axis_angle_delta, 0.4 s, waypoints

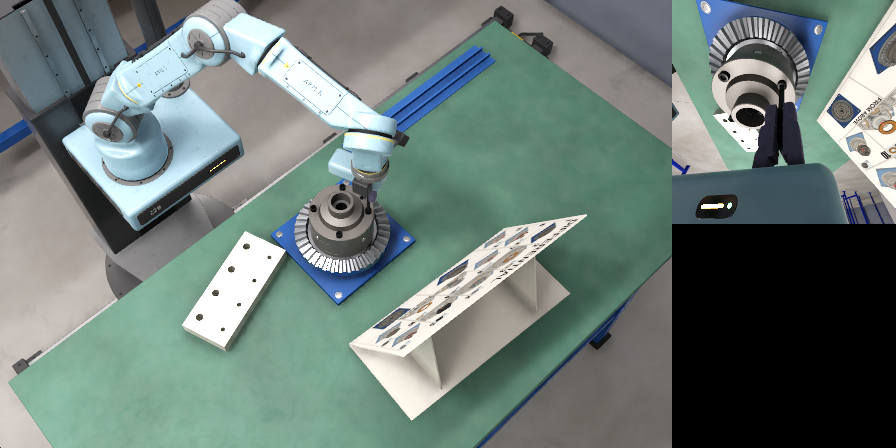R 601 239 186, 0 -1 -100, 93 37 0, 5. Base. Camera 1176 -290 1453, -39 30 -87, 66 75 -4

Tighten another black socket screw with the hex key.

position: 0.2 -0.1 -0.2; rotation: 0.01 0.00 -1.00 31.4; gripper: 0.0
